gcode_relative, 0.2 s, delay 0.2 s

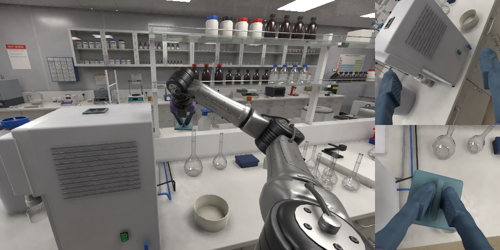R 456 -633 465, 32 -55 -77, -87 -49 -1, 8. L 433 89 551, 8 -93 -35, -90 8 -43, 100. Camera 90 -79 662, 51 -81 -31, -85 -53 0

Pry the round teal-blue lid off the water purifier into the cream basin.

T1 G91 G1 X-14.7 Y-3.0 Z-43.6 A0.1 B0.2 C-2.2 S0.0
